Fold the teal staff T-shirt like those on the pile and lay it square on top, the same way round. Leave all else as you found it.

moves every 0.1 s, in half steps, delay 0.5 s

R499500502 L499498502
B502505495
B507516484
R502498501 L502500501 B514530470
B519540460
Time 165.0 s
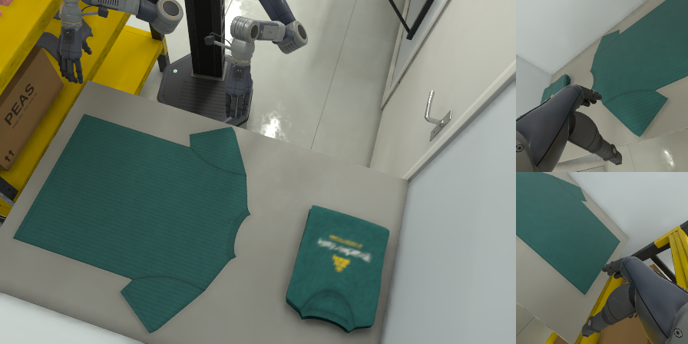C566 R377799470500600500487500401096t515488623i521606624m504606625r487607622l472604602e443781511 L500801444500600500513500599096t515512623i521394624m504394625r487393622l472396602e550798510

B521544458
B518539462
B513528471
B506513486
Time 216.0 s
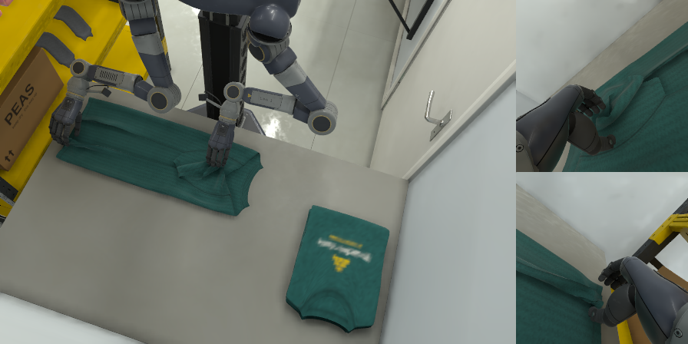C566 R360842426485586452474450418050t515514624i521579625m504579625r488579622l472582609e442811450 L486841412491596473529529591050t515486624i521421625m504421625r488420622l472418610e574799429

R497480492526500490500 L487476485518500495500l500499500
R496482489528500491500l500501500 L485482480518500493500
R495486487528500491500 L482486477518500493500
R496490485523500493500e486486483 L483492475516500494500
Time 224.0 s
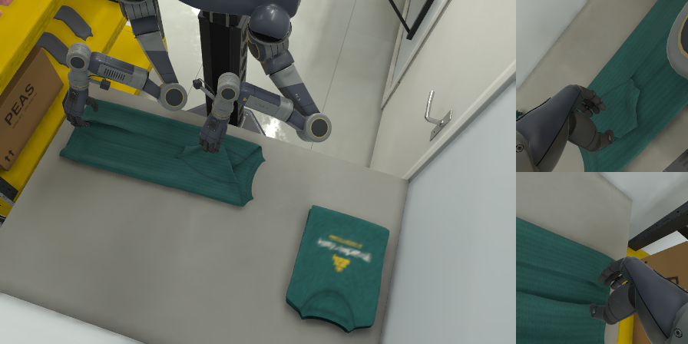C566 R381827438511598515448518417043t515519624i521577625m504578625r488578622l473581609e454807452 L483824417509598519554479581035t515475623i521426625m504424625r488421622l472419609e565795417

R557502471494524499500 L454498431501528507500
R557502471495524498500 L453500433501530507500
R555502470495526498500 L450502436502530505500
R555502470494524499500 L446506439502528505500
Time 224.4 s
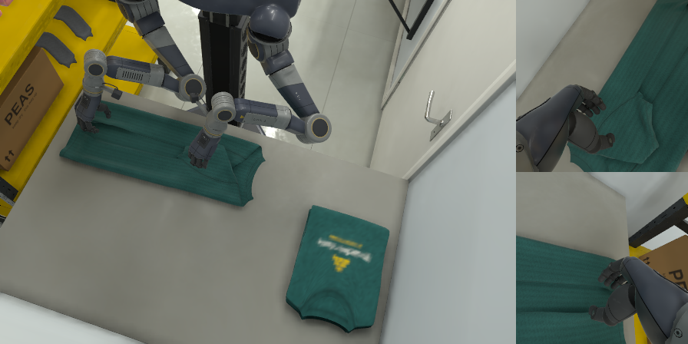C566 R392828431514599508435516426047t515516624i521578625m504578625r488578622l473581609e469804461 L475823403509598519570480569046t515483624i521422626m504422626r488421622l472419609e562793414

R552502471494524499500 L445508443499528506500
R550502472495524498500 L444510449499526506500e444484473
R549502474495522498500 L444512453501524507500
R546500475494520499500 L444512458502524505500
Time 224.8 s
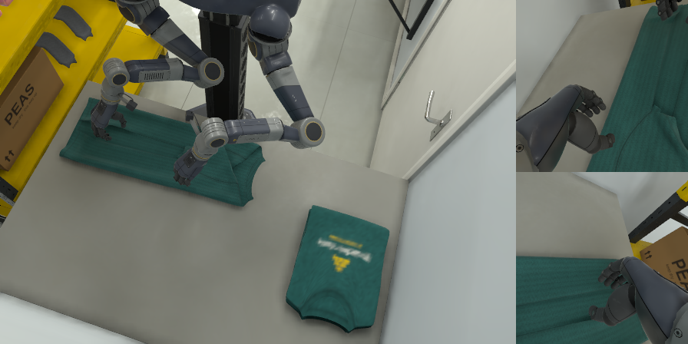C566 R406828423516599500421513440047t515516624i521578625m504578625r488578622l473581609e481799474 L463823385509598519586483548046t515484624i521422626m504422626r488421622l472419609e554790407

R540500478494518499500 L448512464500522504500
R537502481496516498500e511484514 L453512468498518504500
R533502484496514498500e509484509 L459512473500516504500
R528500486496512498500 L466508478500514504500
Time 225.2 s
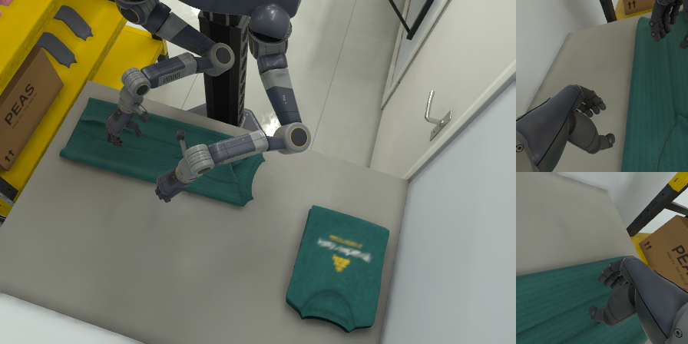C566 R417829416516598493412511455047t515516624i521578625m504578625r488578622l473581609e488796483 L451826373508598519594486530046t515484624i521422626m504422626r488421622l472419609e541787401

R514500493 L481504489499508502500
hold
R499500502500500500500 L499500502
hold
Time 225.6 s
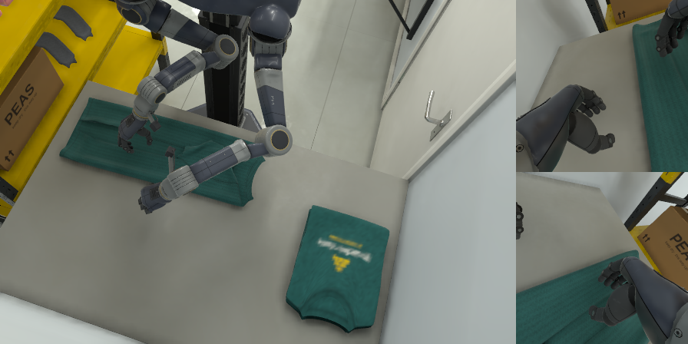C566 R426829411515598488407510466047t515516624i521578625m504578625r488578622l473581609e490793488 L441829365508598519598489515046t515484624i521422626m504422626r488421622l472419609e527784398

hold
hold
hold
hold
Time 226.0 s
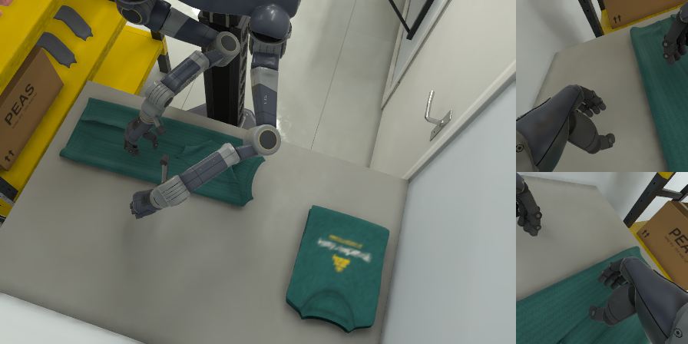C566 R428829410515598487406511468047t515516624i521578625m504578625r488578622l473581609e491792488 L438829363508598519599490511046t515484624i521422626m504422626r488421622l472419609e523784398

R498498504
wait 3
B500499497
B499498487
L498498504 B498495472
B498492458
R496500505 B497490447
B496489438
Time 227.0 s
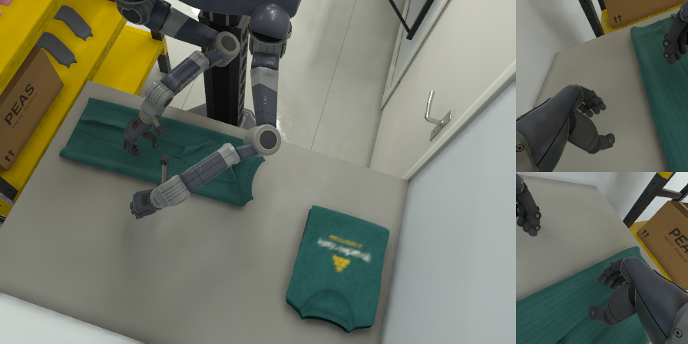C566 R427829410515598487406511468047t515516624i521578625m504578625r488578622l473581609e490792488 L438830363508598519599490511046t515484624i521422626m504422626r488421622l472419609e522784398

B496488432
B496487429
B495487429
B495488431
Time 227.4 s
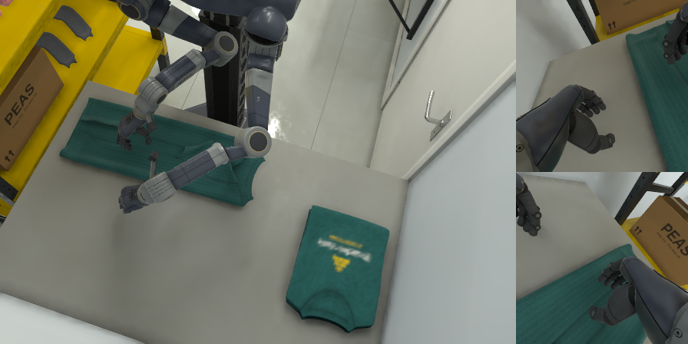C566 R414829419514598485403510480047t515516624i521578625m504578625r488578622l473581609e486792489 L419830372510598518599490499046t515484624i521422626m504422626r488421622l472419609e507784396

B496489437
B497490446
B498492458
B498495471
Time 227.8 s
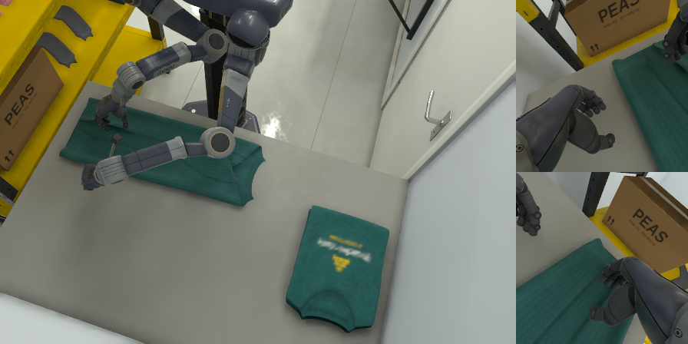C566 R395829437511598483401511499047t515516624i521578625m504578625r488578622l473581609e478792492 L391829389513598515598490481046t515484624i521422626m504422626r488421622l472419609e479784397

B499498485
hold
hold
hold
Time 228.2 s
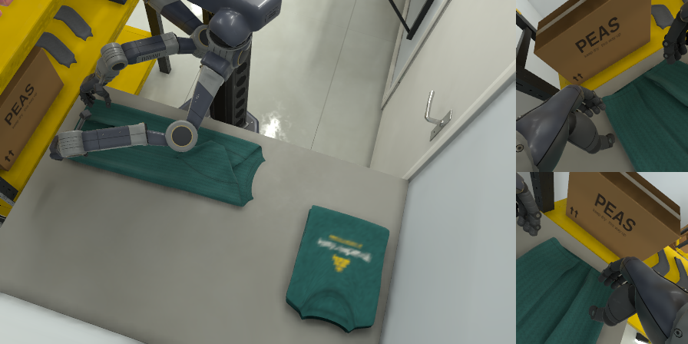C566 R380829458507598481402511518047t515516624i521578625m504578625r488578622l473581609e473792496 L366829412516598512592489462046t515484624i521422626m504422626r488421622l472419609e457784401

hold
hold
R491504505 L495504506
R482512505502500501500 L490512509499500502500
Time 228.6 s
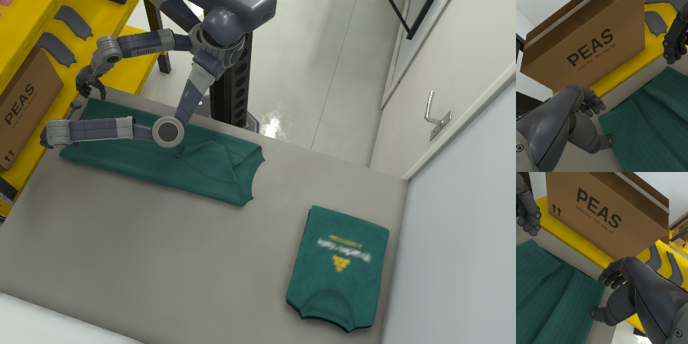C566 R378829461507598481403511521047t515516624i521578625m504578625r488578622l473581609e472792496 L364829415516598512591490460046t515484624i521422626m504422626r488421622l472419609e454784402

R478518505504498502500 L484518511498500504500
R475520506 L483522510498500504500
R474524508503498503500 L483526510498500504500
R477528507503498503500 L483528510498500505500
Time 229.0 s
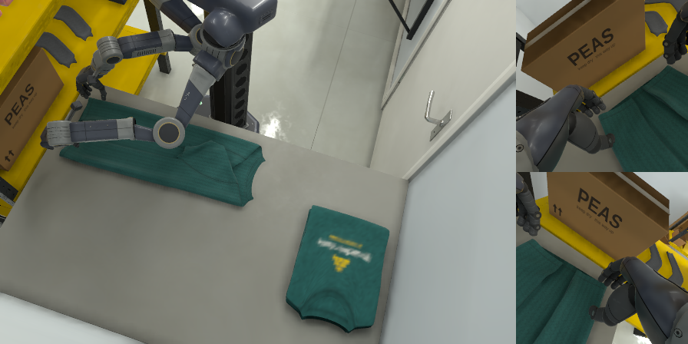C566 R378830461507598481403511521047t515516624i521578625m504578625r488578622l473581609e472792496 L363830415516598512591490460046t515484624i521422626m504422626r488421622l472419609e454784403

R480530506503498503500 L487530510
R485532504503498503500 L490532509498500504500
R490532502503498503500 L493532506498500505500
R495532502504498502500 L498530504498500505500
